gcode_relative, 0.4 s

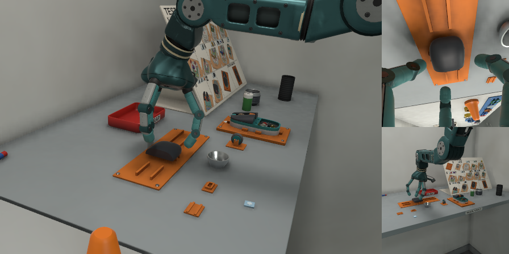R 496 -247 51, 20 33 -92, -24 93 28, 67, tips 0 -41 153, 49 29 153, -24 14 153. Base. Camera 633 317 307, -31 -87 -38, -95 30 8

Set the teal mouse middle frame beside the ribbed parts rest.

G91 G1 X-31.7 Y-9.2 Z17.1 A-3.1 B3.5 C-9.7 S115.1
M100 (thumb) 0.0 -22.3 0.2
M100 (index) 19.6 11.3 -0.1
M100 (middle) -19.4 10.8 0.5
